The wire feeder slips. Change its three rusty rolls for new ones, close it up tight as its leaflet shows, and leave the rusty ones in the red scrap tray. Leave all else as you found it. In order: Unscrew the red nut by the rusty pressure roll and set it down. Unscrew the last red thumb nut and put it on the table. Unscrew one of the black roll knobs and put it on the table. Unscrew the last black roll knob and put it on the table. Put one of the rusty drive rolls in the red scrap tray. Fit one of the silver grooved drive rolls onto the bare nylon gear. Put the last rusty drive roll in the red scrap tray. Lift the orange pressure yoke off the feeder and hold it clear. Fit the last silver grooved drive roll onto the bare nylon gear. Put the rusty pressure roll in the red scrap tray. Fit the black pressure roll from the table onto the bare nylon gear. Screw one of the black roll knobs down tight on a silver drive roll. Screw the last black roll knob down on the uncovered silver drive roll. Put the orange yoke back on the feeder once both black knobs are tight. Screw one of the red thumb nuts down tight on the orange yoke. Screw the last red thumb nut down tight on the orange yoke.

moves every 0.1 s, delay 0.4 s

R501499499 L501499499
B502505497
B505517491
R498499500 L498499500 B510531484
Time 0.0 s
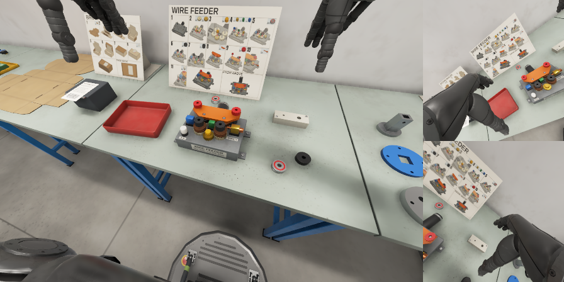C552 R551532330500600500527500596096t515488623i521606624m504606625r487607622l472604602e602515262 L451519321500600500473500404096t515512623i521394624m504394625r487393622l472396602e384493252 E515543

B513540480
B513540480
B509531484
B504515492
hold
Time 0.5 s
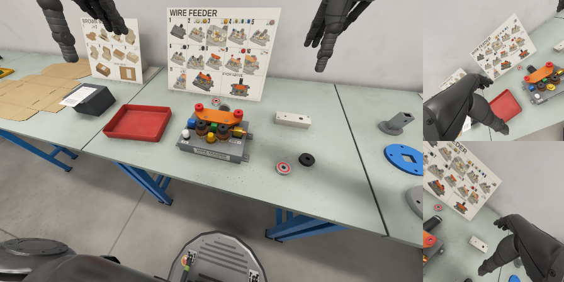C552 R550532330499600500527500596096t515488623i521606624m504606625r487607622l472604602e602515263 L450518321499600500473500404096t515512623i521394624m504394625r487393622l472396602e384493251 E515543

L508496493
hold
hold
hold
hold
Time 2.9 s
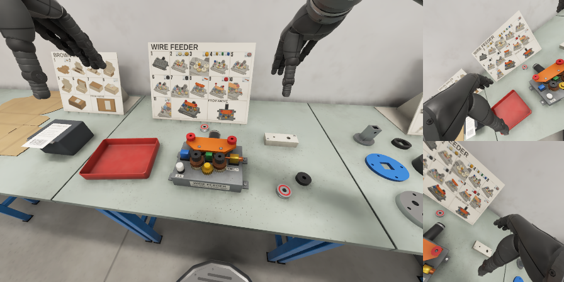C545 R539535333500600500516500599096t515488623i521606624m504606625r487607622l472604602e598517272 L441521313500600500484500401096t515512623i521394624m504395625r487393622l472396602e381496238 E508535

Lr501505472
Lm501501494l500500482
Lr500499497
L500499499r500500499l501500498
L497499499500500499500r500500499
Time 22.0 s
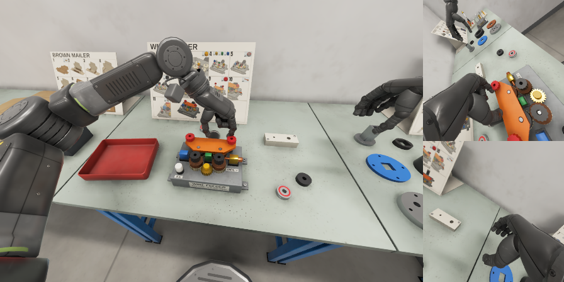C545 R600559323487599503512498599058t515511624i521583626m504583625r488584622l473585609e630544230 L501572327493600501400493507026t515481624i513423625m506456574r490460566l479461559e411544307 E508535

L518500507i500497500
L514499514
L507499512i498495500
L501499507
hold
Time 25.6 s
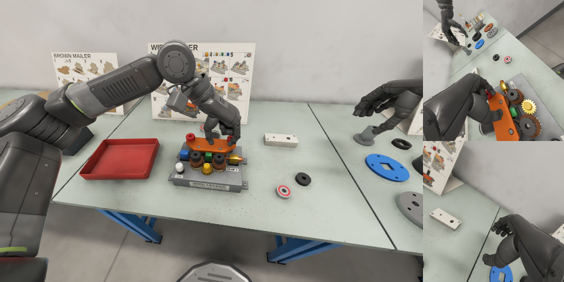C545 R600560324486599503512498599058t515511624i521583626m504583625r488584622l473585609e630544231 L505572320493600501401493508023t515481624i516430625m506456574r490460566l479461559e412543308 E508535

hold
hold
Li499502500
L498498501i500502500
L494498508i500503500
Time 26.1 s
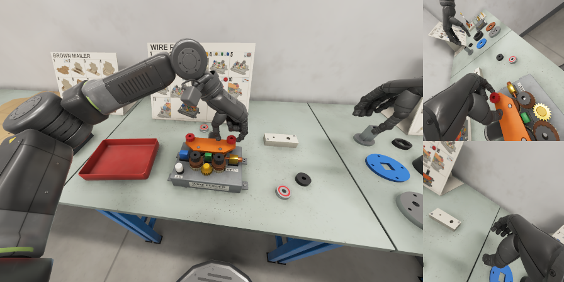C545 R600560324487599503512498599058t515511624i521583626m504583625r488584622l473585609e630544231 L509572324493600500401493508026t515481624i515424626m506456574r490460566l479461559e417543309 E508535

L490498514
L483499512i500504499
L478500505i501506499
L478499493i501508499e482498493
L483499483i502508500
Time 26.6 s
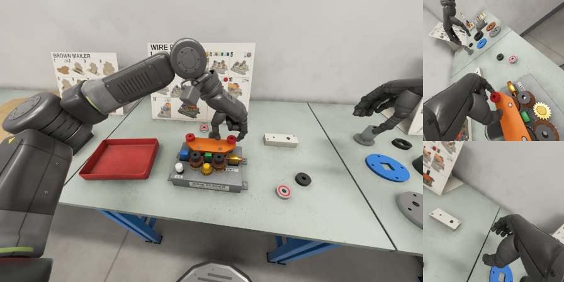C545 R600559324486599503512498599058t515511624i521583626m504583625r488584622l473585609e630544231 L508572325493600501401493508027t515481624i514423626m506456574r490460566l479461559e416543309 E508535

L494499477
L506499476
L515499485i500498500
L520499495i499497500
L522500506
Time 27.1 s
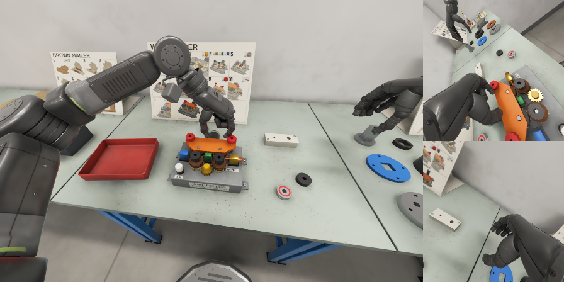C545 R600559323487599503512498599058t515511624i521583626m504583625r488584622l473585609e630544230 L500571326493600501400493507024t515481624i514428625m506456574r490460566l479461559e409543306 E508535

L520500513t500497500i499499500
L513501512500499496500t501496500i500502500
L505502506500502493500t501491499i501509499m500500498r500500498l500500498
L500501501500517493500t501486497i502514497m500500497r500500497
L498499499500533497500t500499500i499500500m500500501r500500501l500500501
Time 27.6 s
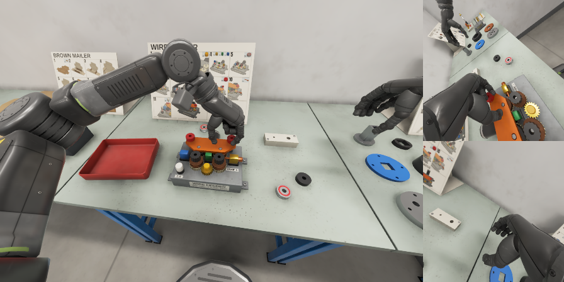C545 R600559324487599503512498599058t515511624i521583626m504583625r488584622l473585609e630544231 L507571321493600500401493508023t515481624i516429625m506456574r490460566l479461559e415542309 E508535

L499499499500541499500t499502501i499496501r500500502e528507508
L500499499500540500500t499500500i500502500m500500502r500500501l500500501
L499499499500527500500t500492498i501509498m500500497r500500497l500500498
Lt501486497i502515497l501500497
L498498499500502500500m500500497r500500497
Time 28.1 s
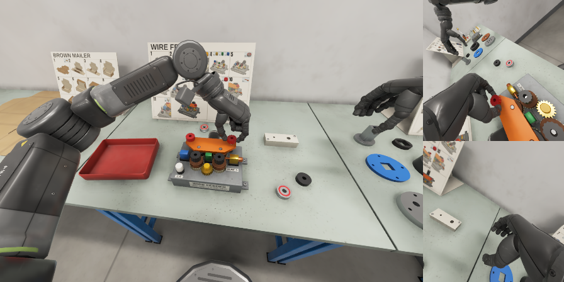C545 R600559324487599503512498599058t515511624i521583626m504583625r488584622l473585609e631544231 L512572324500600500404500530011t516471623i516434624m506456572r490460564l479461558e420547311 E508535

Lm500500497r500500497l501499498
L499499499t501487497i502513496m500500497r500500497l501499498
Lt500492498i501509497m500500497r500500497l500500498
Lt500496499i500505499m500500497r500500497l500500498
L499499499500489500500t500495499m500500497r500499498l500500498
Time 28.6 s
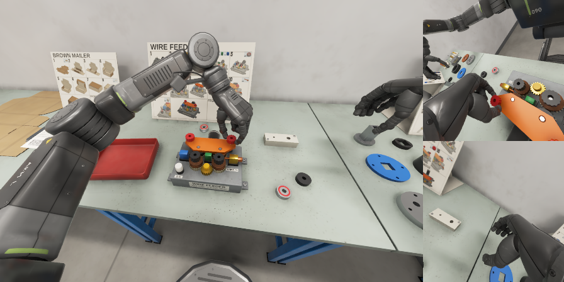C545 R600559323487599503512498599058t515511624i521583626m504583625r488584622l473585609e630544231 L511572324500600500422500563011t516472624i516435625m506456571r490460563l479461557e428548312 E508535

L499499499500468500500l500499498
L498499499500452500500e462490490
L498498499500445500500t501493499i500506499r499499499
L499498499501445500500t502493498i501507498m500499499l500499499
L499499499501447499500t502492498i501510497r499499499
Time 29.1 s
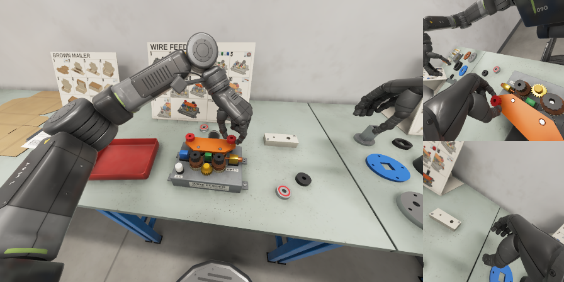C545 R600559324486599503512498599058t515511624i521583626m504583625r488584622l473585609e630544231 L511572324500600500416500554013t515473624i515435625m507456566r491460559l479460553e427548312 E508535

L499499499501449499500t502490497i502512496m500499498r500499499
L499498499500450499500t503489497i502512496r500499499
L499498499500449500500i502513496r500499499l500500499e516473500
L499498499500447500500t503489497r500499499
L499498499501445500500
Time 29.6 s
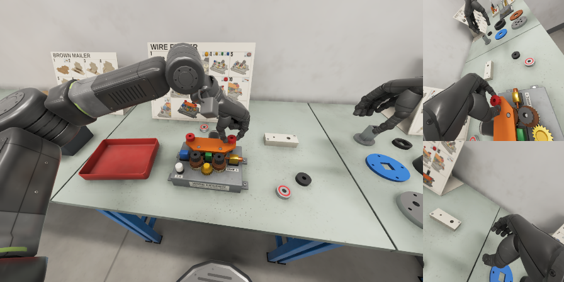C545 R600559324486599503512498599058t515511624i521583626m504583625r488584622l473585609e630544231 L511572324499600500406499466011t514471624i515435625m507455564r490458557l478458552e413540308 E508535

L499498499501444500500e547473503
L499498499501444501500
L499499499500444501500e555471495
L499500498499444501500e555462486
L499498499500444501500e554458478
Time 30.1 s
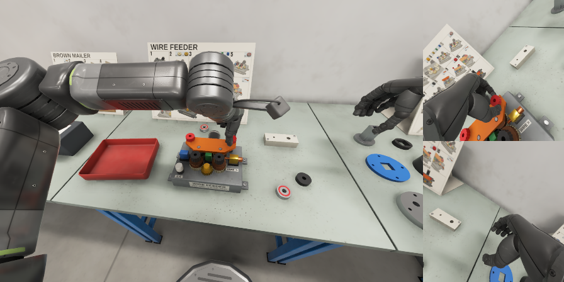C545 R600559324487599503512498599058t515511624i521583626m504583625r488584622l473585609e630544231 L511572324501600499469500405011t516471624i516435625m507455563r490457556l478458551e422528308 E508535

L499498499500444501500e554467477
L499498499500445501500
L499497499500450500500e533514502
L499497499500468500500e517520508
L498496500
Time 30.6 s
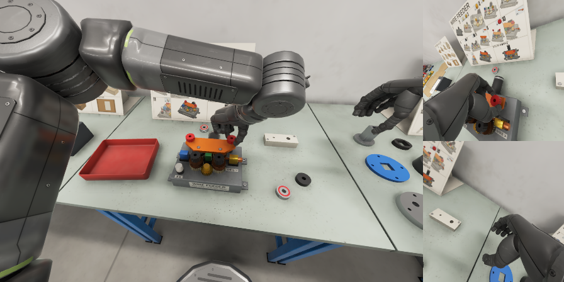C545 R600560324487599503512498599058t515511624i521583626m504583625r488584622l473585609e630544231 L511572324500600500561500421011t516471624i516436625m507455563r490457556l478458551e446511303 E508535

hold
hold
Lt500488497
hold
R499499500
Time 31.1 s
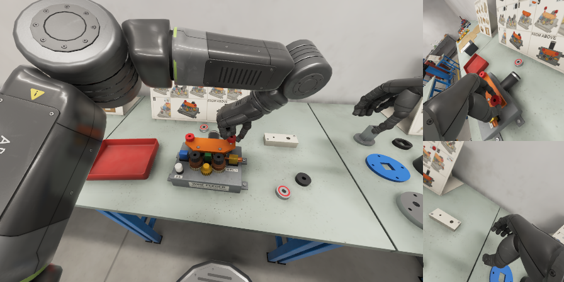C545 R600559324487599503512498599058t515511624i521583626m504583625r488584622l473585609e630544231 L511571324500600500594500467011t516471624i516436625m507455563r490457556l478458551e459513301 E508535

hold
L499498499
L499492498500502500500
L499486500500506500500
L500486504500512500500
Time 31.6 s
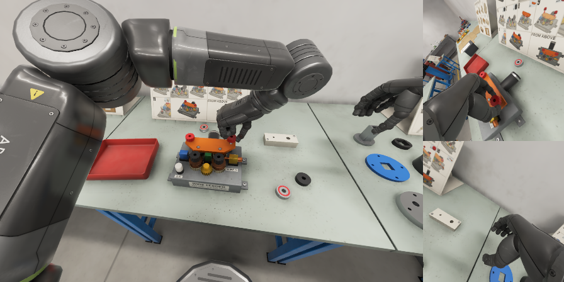C545 R600560324486599503512498599058t515511624i521583626m504583625r488584622l473585609e630544231 L511571324500600500594500467011t515471624i516436625m507455563r490457556l478458551e459513301 E508535

L502489509500517500500e497491495
L503493515500519500500e497491495
L504496519501520500500e496497499
L505499520501520500500e495503503
L505501519500521499500e494504504
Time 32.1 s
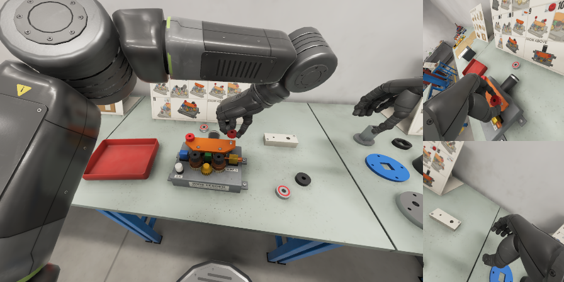C545 R600559324487599503512498599058t515511624i521583626m504583625r488584622l473585609e630544231 L512567325500600500590500456011t515471624i516436625m507455563r490457556l478458551e458511300 E508535

L505502519500520499500e493503503
L504503518500520500500
L504505517501520500500
L503508516501520499500
L503511514500520499500t503488497
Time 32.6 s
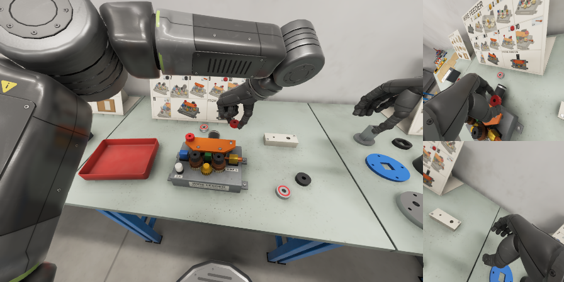C545 R600559324487599503512498599058t515511624i521583626m504583625r488584622l473585609e630544231 L515566335500600499569500428011t515471624i516436625m507455563r490457556l478458551e456509300 E508535

L503512514500520500500
L503514513501520500500
L502515512501520499500e488509506
L502517510500520499500
L501517508500520499500
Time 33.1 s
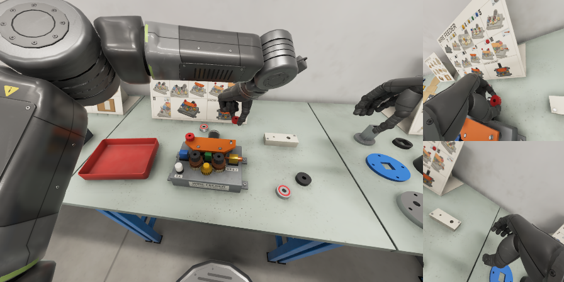C545 R600559324487599503512498599058t515511624i521583626m504583625r488584622l473585609e630544231 L517570344500600499540499408011t515471624i516436625m507455563r490457556l478458551e450513303 E508535

L501519506500520500500
L500519504501520500500
L499520501500520499500
L499520500500519499500
L499519499500515499500e489510503
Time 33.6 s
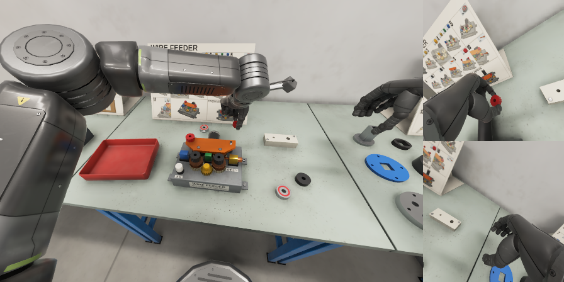C545 R600560324487599503512498599058t515511624i521583626m504583625r488584622l473585609e630544231 L519580350500600500506500400011t516471624i516436625m507455563r490457556l478458551e444519306 E508535

L499518499500511500500e495510503
L499513499t500488497e497507502
L499508499t500492498i501508498
L498505499t500498499i500502499
Lt501501500i500499500
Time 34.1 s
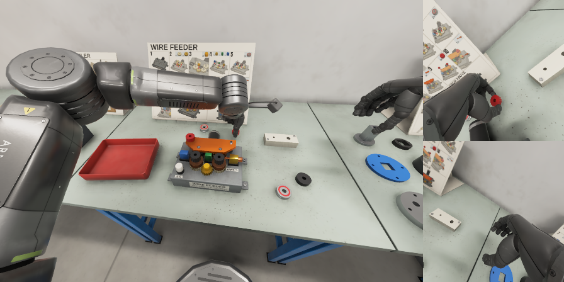C545 R600559324487599503512498599058t515511624i521583626m504583625r488584622l473585609e630544231 L520590350500600500474500403011t516471624i516436625m507455563r490457556l478458551e437525309 E508535

Lt501501500i500499500
Lt500502500i500498500
Lt500502500i500498500
Lt500504500i500496500
Lt500504500m500501503r500501502l500501501
